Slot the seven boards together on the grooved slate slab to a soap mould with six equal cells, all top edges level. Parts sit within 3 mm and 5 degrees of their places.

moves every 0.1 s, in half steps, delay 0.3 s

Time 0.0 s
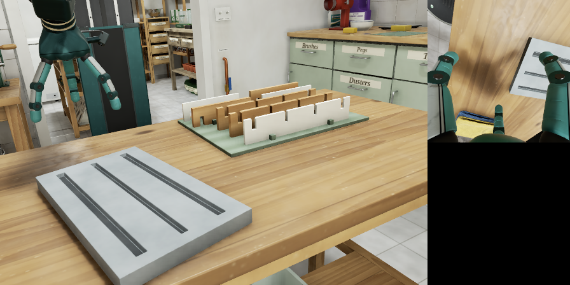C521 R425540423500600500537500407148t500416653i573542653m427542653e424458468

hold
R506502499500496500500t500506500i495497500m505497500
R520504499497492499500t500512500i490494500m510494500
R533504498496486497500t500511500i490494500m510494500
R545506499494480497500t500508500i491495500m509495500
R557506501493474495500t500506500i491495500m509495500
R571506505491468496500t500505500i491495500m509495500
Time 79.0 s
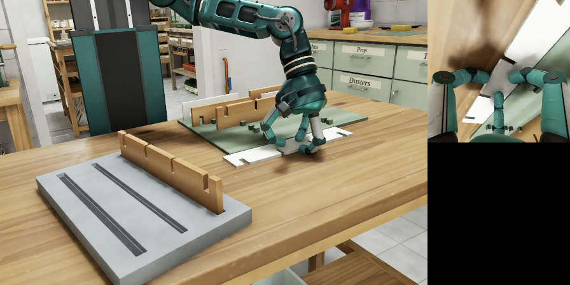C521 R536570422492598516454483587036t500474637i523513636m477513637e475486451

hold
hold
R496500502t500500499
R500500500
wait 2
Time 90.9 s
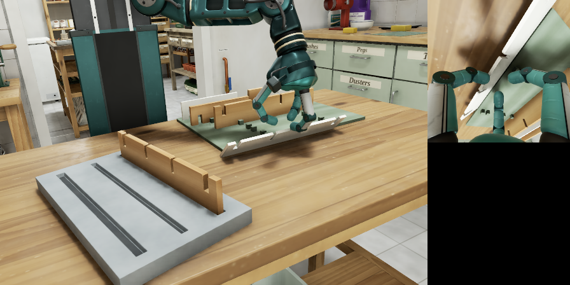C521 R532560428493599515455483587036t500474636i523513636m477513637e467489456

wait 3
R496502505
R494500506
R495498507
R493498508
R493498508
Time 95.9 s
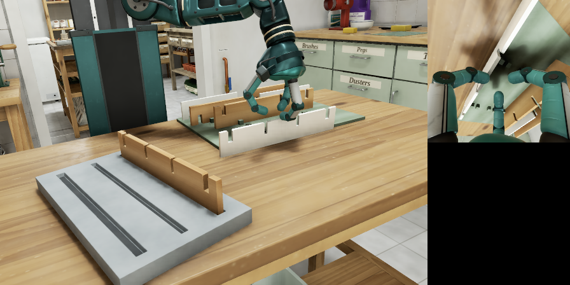C521 R528556436493599515455483587036t500474636i523513636m477513637e461491459

R500504504
R500504504
R499504503
R497504504
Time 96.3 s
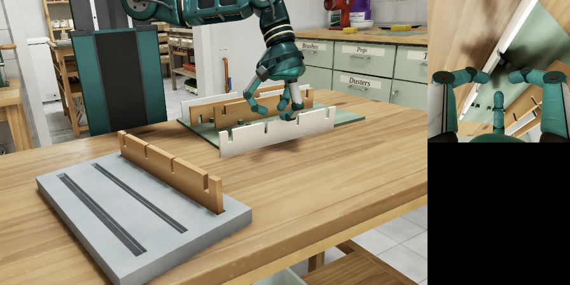C521 R528556436493599515455483587036t500474636i523513636m477513637e461492459

hold
hold
Rt500498502
hold
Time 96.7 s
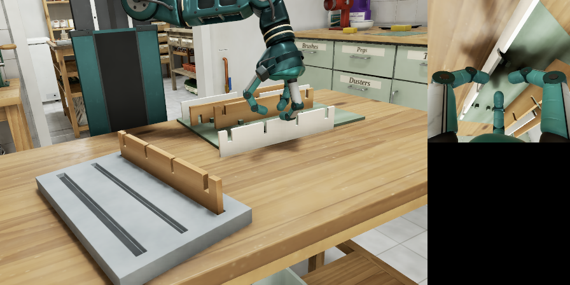C521 R528556437493599515454483587036t500473636i523513636m477513637e461492459

hold
hold
hold
hold
Rt500499502
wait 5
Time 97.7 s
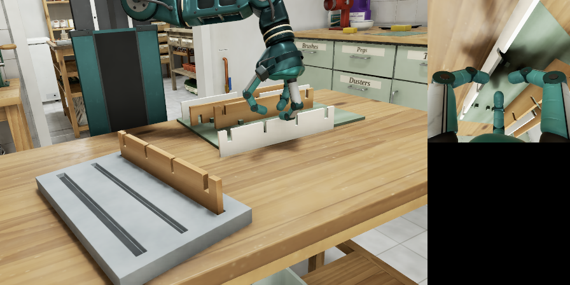C521 R528556437493599515454483587036t500474636i523513636m477513637e461492459

R497502499
hold
Rt500498502
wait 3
R499504498
R499502498t500498501
hold
R497500499
hold
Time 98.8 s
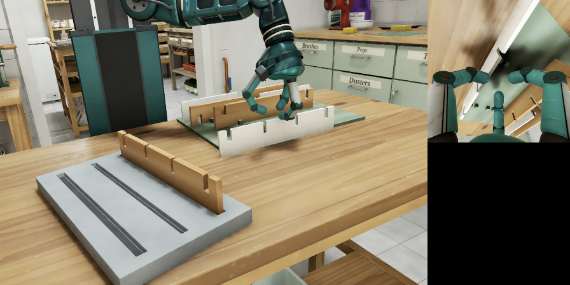C521 R528556437492599515454483587036t500474637i523513636m477513637e460492459

R499500498
hold
R502500499
R502498499
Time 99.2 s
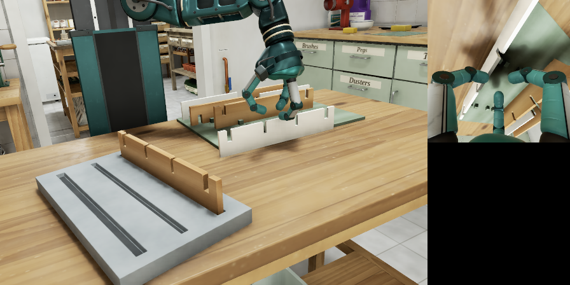C521 R528556437492598516454483587037t500473637i523513636m477513637e460492459

Rt500500499
Rt500501499
R501496502
R501494502t500501500
R500492500
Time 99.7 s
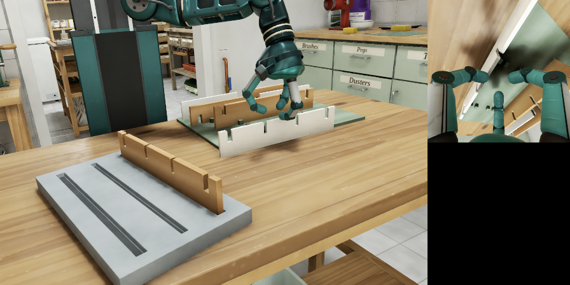C521 R528556437492598516455483587037t500472637i523513636m477513637e460492459

R500490500
R500488500
R500488500
R500488500
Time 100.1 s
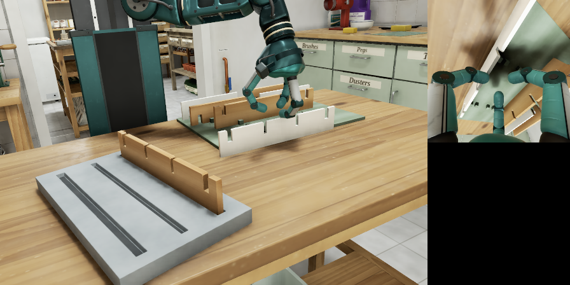C521 R528554437492598516454483587036t500473637i523513636m477513637e461492459

R500490500
R500492500
hold
hold
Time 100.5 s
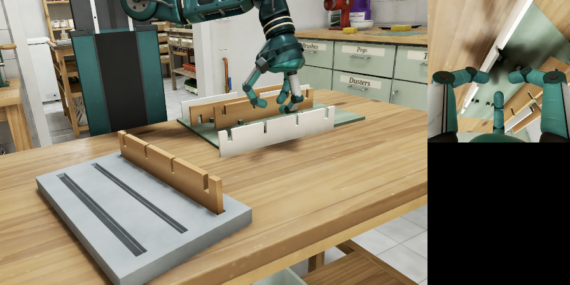C521 R528552437492598516455483587036t500474637i523513636m477513637e460492459

hold
R499494498497502499500
R502486495495502498500
R503480489488502495500
R506478486482502492500
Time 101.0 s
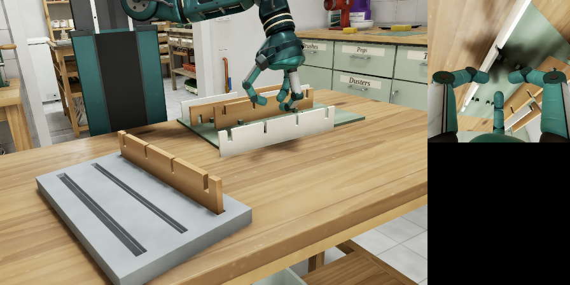C521 R528551437492598515455483587036t500474637i523513636m477513637e460492460

R505484484479502491500
R504492486485502492500
R502498492491500496500
hold
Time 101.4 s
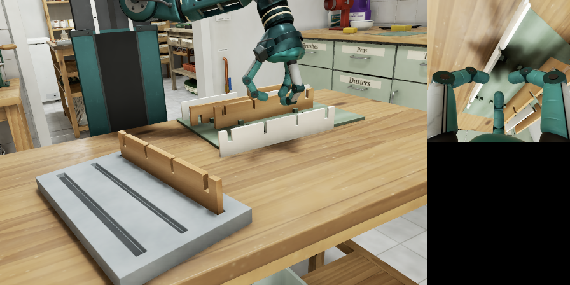C521 R529547434497600506456494589036t500474637i523513636m477513637e458492461

hold
hold
Rt500498502i502501502m498501502
Rt500486511i512507511m488507511
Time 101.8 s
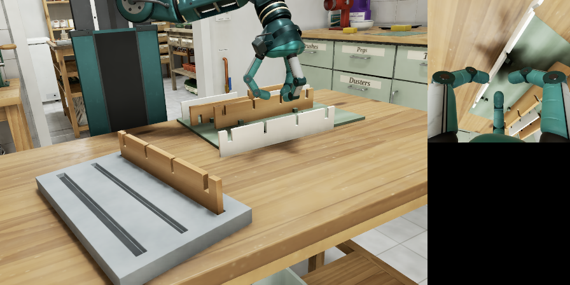C521 R530546432500600500456500590036t500474637i523513636m477513637e457492461

Rt500468516i531518517m470517517
Rt500454513i541523513m460523513
Rt500459504i536521504m464521504
Rt500475499
Ri509505498
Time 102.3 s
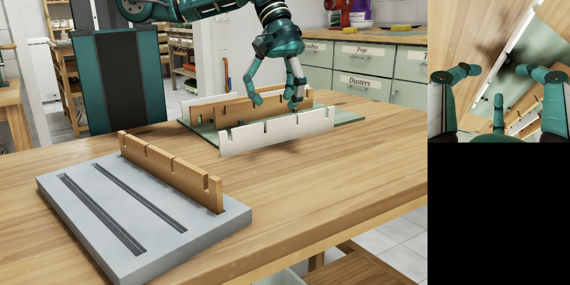C521 R530546432500600500456500590102t500441654i552530654m449530654e457492461

Rm497502499
hold
Rt500510500i495497500m504497500
Rt500513500i490494500m510494500
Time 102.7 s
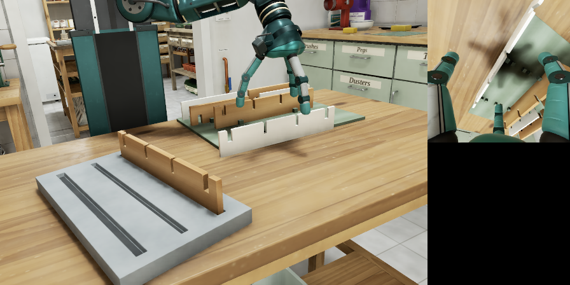C521 R530546432500600500456500590148t500416653i572542653m428542653e457492461

Rt500511500i490494500m510494500
Rt500507499i491495499m509495499
Rt500505500i491495500m509495500
Rt500504500i490494500m510494500
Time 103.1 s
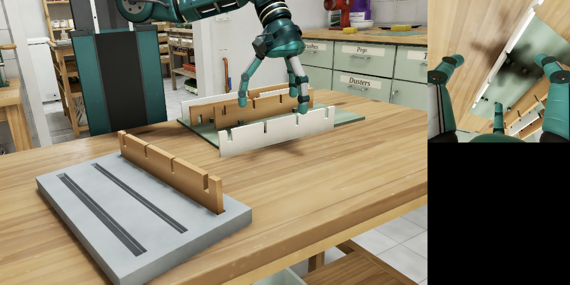C521 R530546432500600500456500590128t500428653i563536653m437536653e457492461

Rt500505500i489494500m510494500
Rt500507500i490494500m510494500
Rt500508500i490494500m510494500
Rt500508500i490494500m510494500
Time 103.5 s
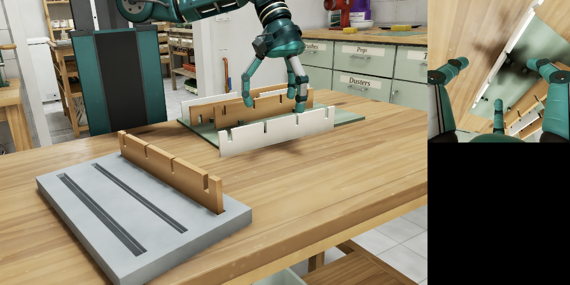C521 R530546432500600500456500590106t500435653i551529653m448530653e457492461

Rt500508500i490494500m510494500
Rt500509500i490494500m510494500
Rt500509500i490494500m511494500
Rt500511500i494497500m509495500
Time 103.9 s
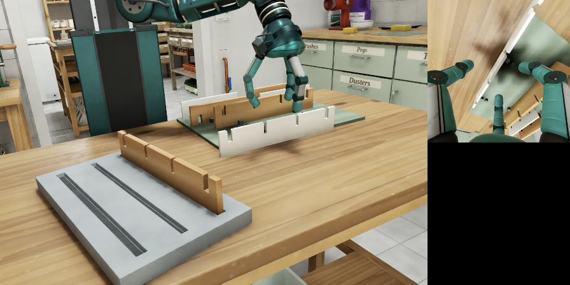C521 R530546432500600500456500590080t500445653i539522653m460523653e457492461

Rt500512500i495497500m505497500
Rt500512500i496498500m503498500
Rt500503499i495497499m505497499
Rt500513496i481489493m518489493
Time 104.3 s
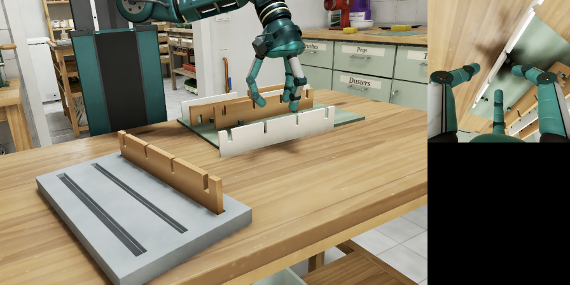C521 R530546432500600500456500590056t500458653i530517653m471517653e457492461

Rt500505500i500500501m499500500
Rt500509498i492495497m507496497
Rt500498502i509505503m491505503
hold
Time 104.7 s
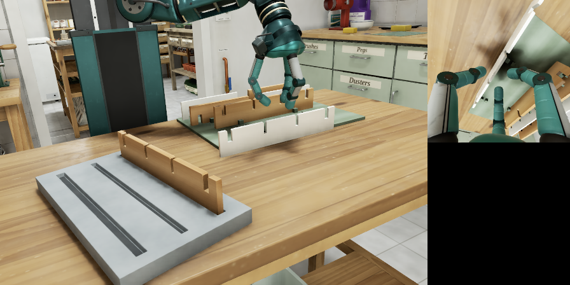C521 R530546432500600500456500590031t500471651i518510650m482510650e457492461

hold
hold
hold
hold
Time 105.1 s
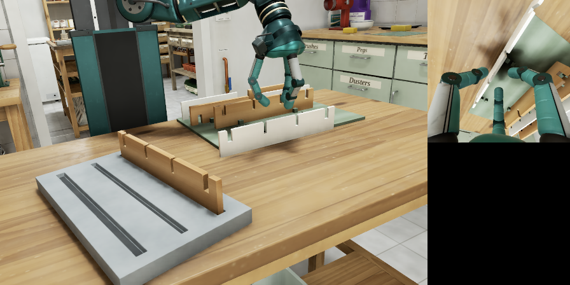C521 R530546432500600500456500590044t500469653i526515652m474515652e457492461

hold
R500502500
R500504500
R502506499
R502506499
R500504500
hold
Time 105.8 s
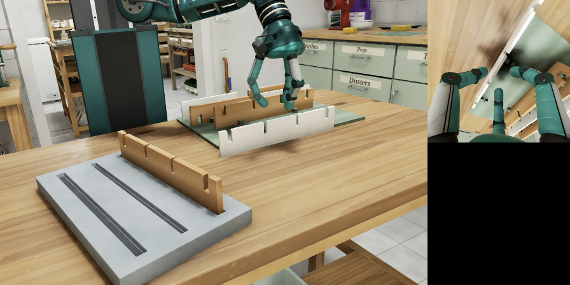C521 R530547432499600500456500590045t500469653i527515653m473515652e457492461

R498502501
hold
hold
hold
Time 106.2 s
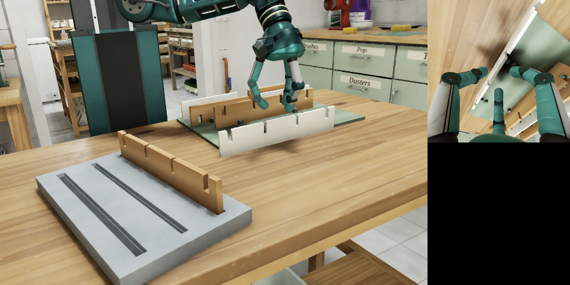C521 R530548432500600500456500590045t500469653i527515653m473515652e457492461

R502506499
R502512499
R502518499
R502522499
R500524500501500497500
R501524502
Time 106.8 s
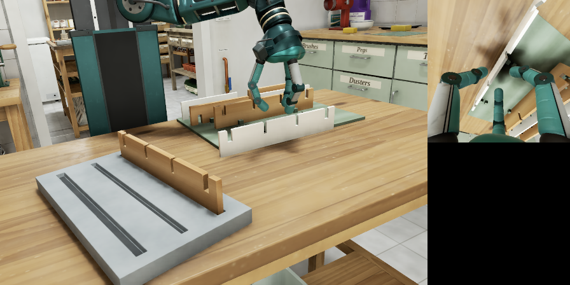C521 R530550432499600500456500590045t500469653i527515653m473515652e458492461

R501524502
R503522501500500500500
R501520502
R500518500
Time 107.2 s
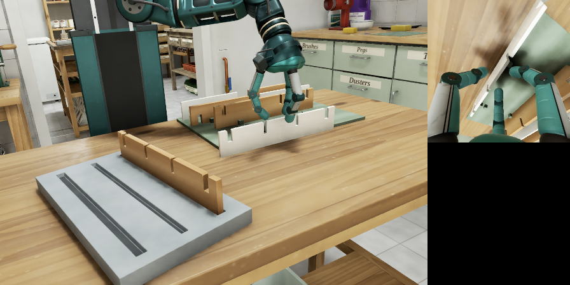C521 R530555432500600500456500590045t500469653i527515653m473515652e458492461

R499514498
R501510497
R501506497
hold
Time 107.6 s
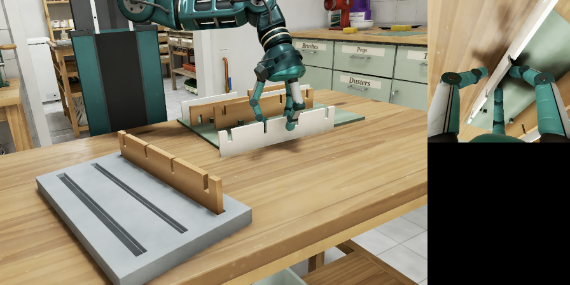C521 R530559432500600500456500590045t500469653i527515653m473515652e458492461

hold
hold
Rt500502501i498499501m502499501
hold
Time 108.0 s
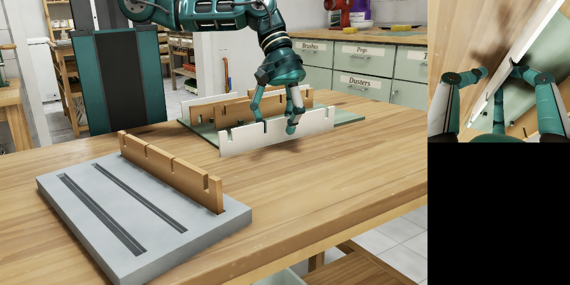C521 R530560432500600500456500590045t500469653i527515653m473515652e458492461

Rt500502501
Rt500502501i498499501m502499501
Rt500502501
Rt500502500i498499500m502499500
Rt500502501i497498500m503498500
Rt500502501
Rt500502501i497498500m503498500
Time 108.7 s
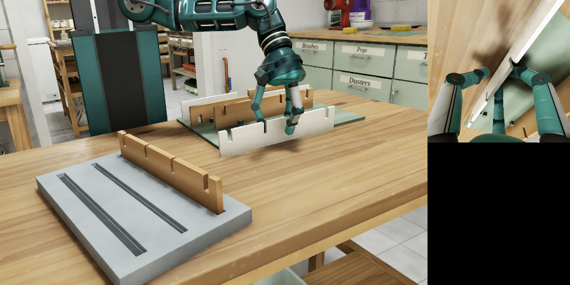C521 R530560432500600500456500590039t500473654i524514654m476514654e458492461

Rt500502500i496498499m503498499
Rt500502500i496498499m503498499
Rt500502500i496498499m503498499
Rt500502500i497498499m503498499
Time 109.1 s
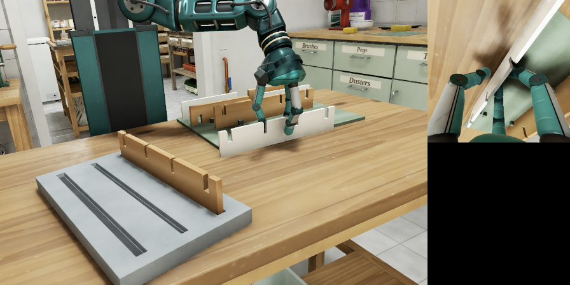C521 R530560432500600500456500590031t500475655i520512654m479512654e458492461

Rt500503500i497498499
Rt500503500m503499499
Rt500503500m502499500
Rt500504500
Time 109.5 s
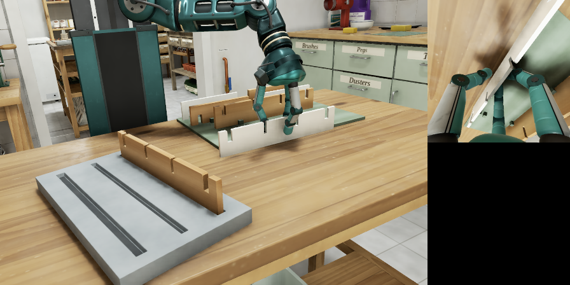C521 R530560432500600500456500590024t500478655i516510653m483510653e458492461

Rt500504499
Rt500505499
Rt500505499
Rt500504499
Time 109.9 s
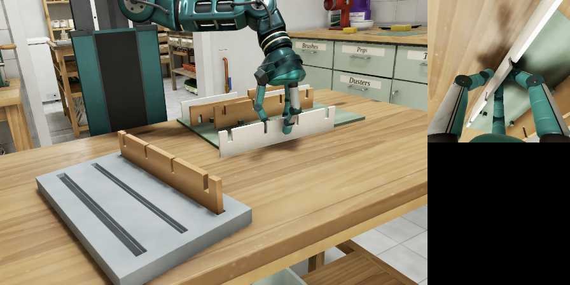C521 R530560432500600500456500590019t500482655i515509653m484509653e458492461

Rt500505499
Rt500505498
Rt500505498
Rt500507497
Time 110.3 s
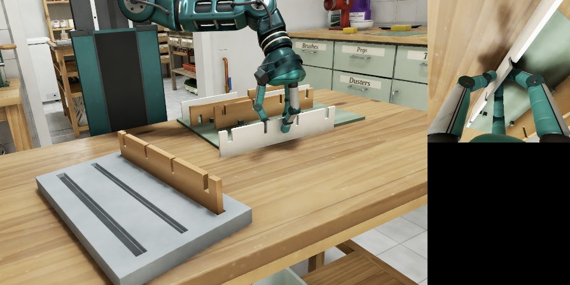C521 R530560432500600500456500590015t500488654i515509653m485509653e458492461

hold
Rt500507497m501500499
hold
hold
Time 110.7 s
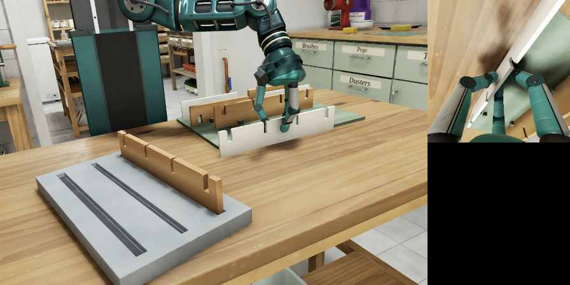C521 R530560432500600500456500590014t500490653i516509653m484509653e458492461

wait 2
R500498500
hold
R499496498
R499494498
R501494497
R501494497
hold
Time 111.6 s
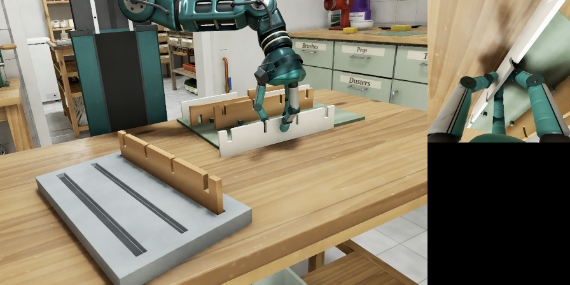C521 R530560432500600500456500590014t500490653i516509653m484509652e458492461

hold
R500498500
hold
hold
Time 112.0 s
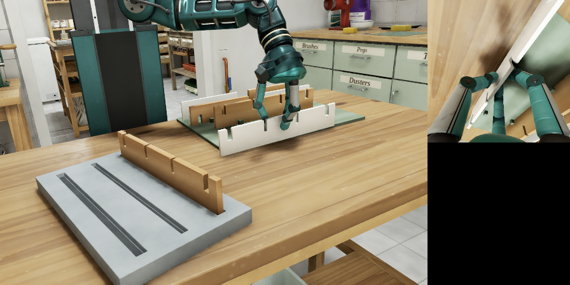C521 R531559431500600500456500590014t500490653i516509653m484509652e458492461

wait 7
R500492500
R500486500
R499478498
R497472499
R497464499
R495460498
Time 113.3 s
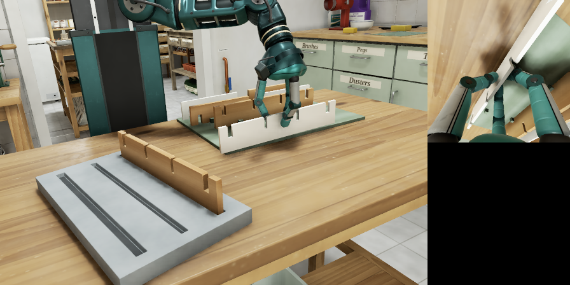C521 R531556431500600500456500590014t500490653i516509653m484509652e458492461

R490452494500502500500
R484448488500506500500
R478452480500508500500
R471460475501510502500
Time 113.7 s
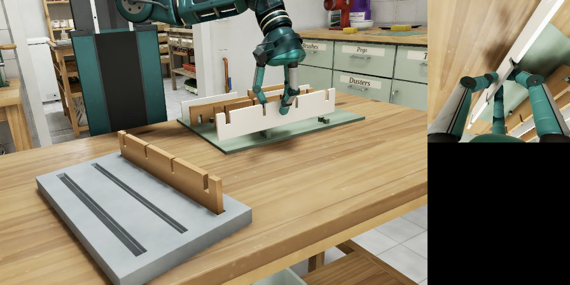C521 R529547431501600500456500590014t500490653i516509653m484509652e457493461

R463468470501516502500
R460476467501520502500
R457484466498524501500
R455490467498526501500
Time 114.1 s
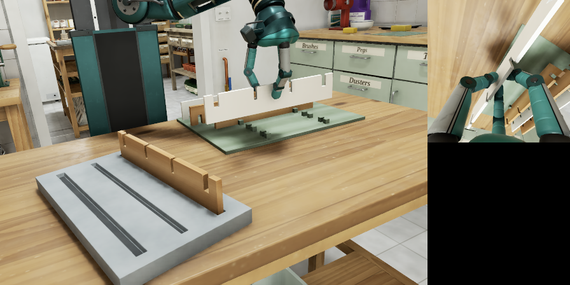C521 R523539426501600500464500593014t500490653i516509653m484509652e454493460

R456496464500528500500
R459500461501528502500
R461500460501528502500
R460498463498530501500
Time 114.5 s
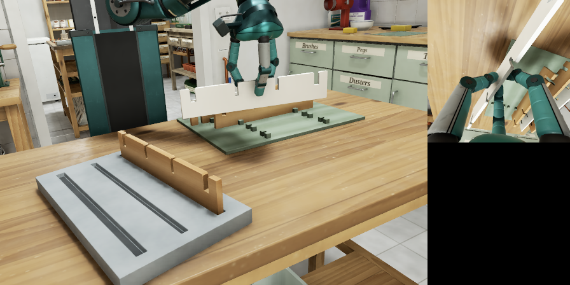C521 R514536418500600500482500598014t500490653i516509653m484509652e451494460

R458498463498530501500
R454500465498530501500
R452500465500530500500
R452498465500530500500
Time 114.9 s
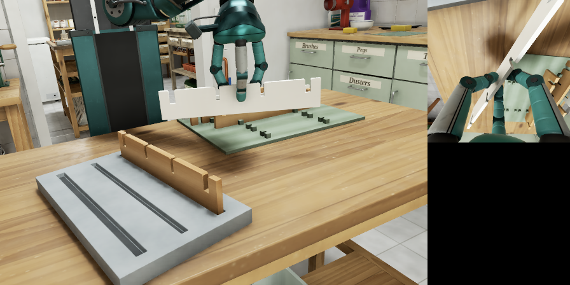C521 R506536410500600500503500600014t500490653i516509653m484509652e450494459

R453498464501530502500
R456500464499528503500
R456500464499528503500
R456500464498528501500
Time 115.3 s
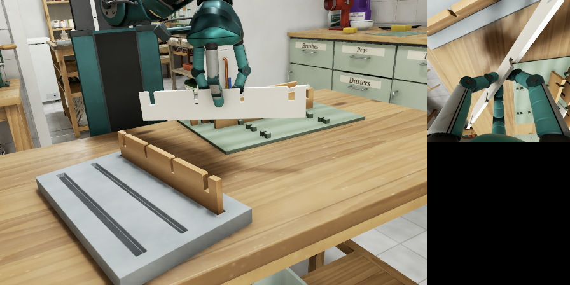C521 R495536402500600501525499597014t500490653i516509653m484509652e448494458

R455498463500528500500
R455498463500528500500
R460498463500526500500
R461500464499524503500
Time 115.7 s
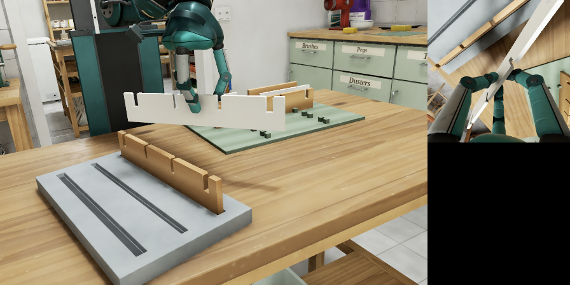C521 R486536395500600501545499589014t500490653i516509653m484509652e448493456

R459502465499524503500
R456502464500522500500
R453502464500520500500
R452504465500518500500
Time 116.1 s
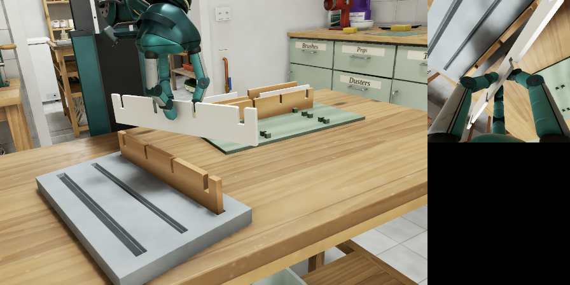C521 R477536387500600501561500579014t500490653i516509653m484509652e449493452

R453506464499518503500
R456510464499516503500
R461520469500514500500
R467530472500512500500
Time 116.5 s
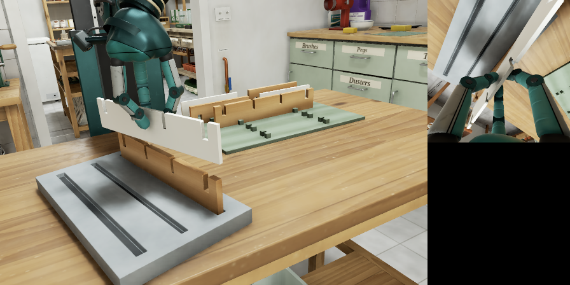C521 R467538379500600501571499570014t500490653i516509653m484509652e449492448

R476538481498508501500
R486540491498504501500
R495536498
R498530501
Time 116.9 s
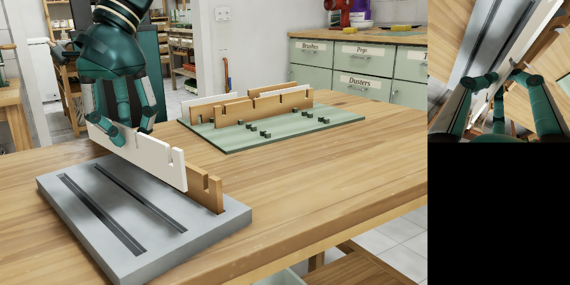C521 R460544373500600501577499563014t500490653i516509653m484509652e448492444

R500522500
R501514502
R501506502
hold
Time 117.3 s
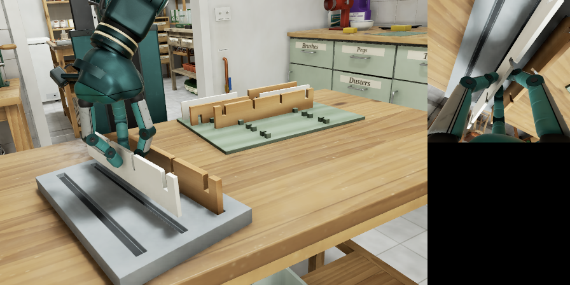C521 R459550373500600501578500563014t500490653i516509653m484509652e448492444

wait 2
R502500499
R504502498501500502500
R506506499
R504508500
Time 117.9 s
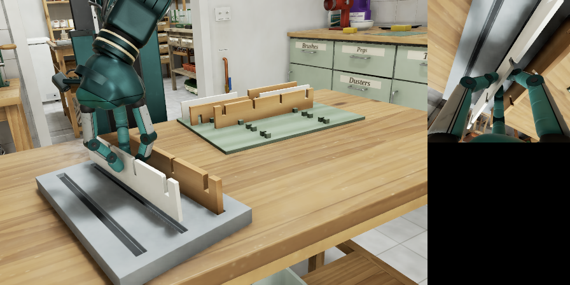C521 R459551373500600501578500563014t500490653i516509653m484509652e448492445

R501508502
R500508500
R502506499
R502506499
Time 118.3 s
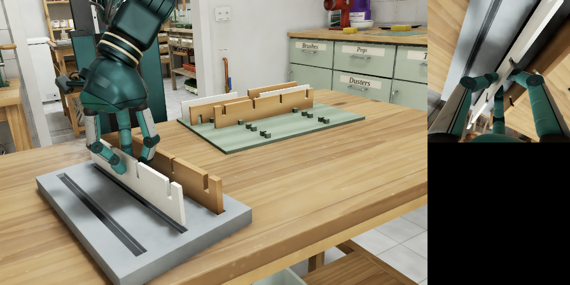C521 R460553373499600501578500563014t500490653i516509653m484509652e448491444

R500506500
R498504501
R498502501
R501502502
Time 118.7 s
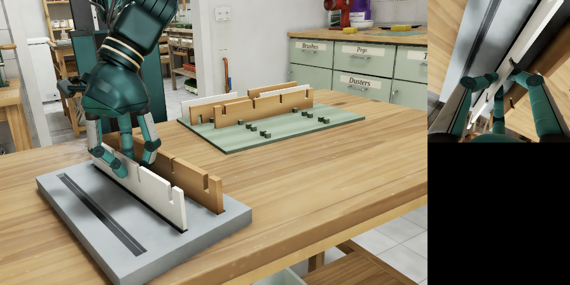C521 R461554373499600501578500563014t500490653i516509653m484509652e448491444

R500502500
R500502500
R500502500
R500502500
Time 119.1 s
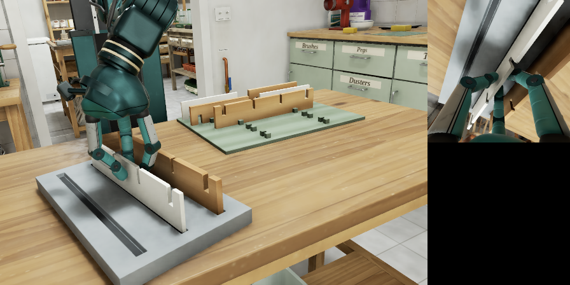C521 R460555373499600501578500563014t500491653i516509653m484509652e448491444

hold
hold
hold
hold
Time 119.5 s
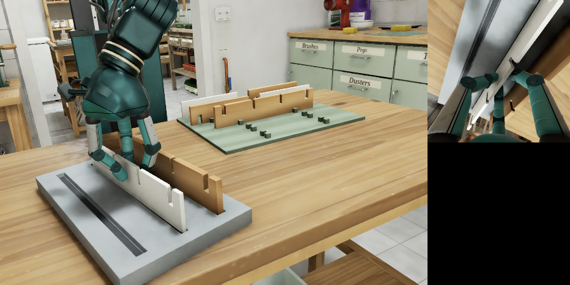C521 R460556373499600501578500563014t500491653i516509653m484509652e448491444

R498500501
R497500499
hold
hold
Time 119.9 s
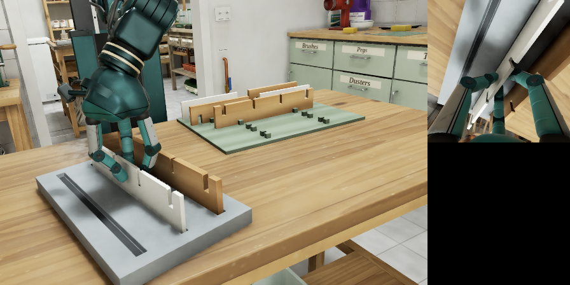C521 R460556373499600501578500563014t500491653i516509653m484509652e448491444

hold
R500502500
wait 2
Rt500498500i502501500m498501500
hold
Rt500498500
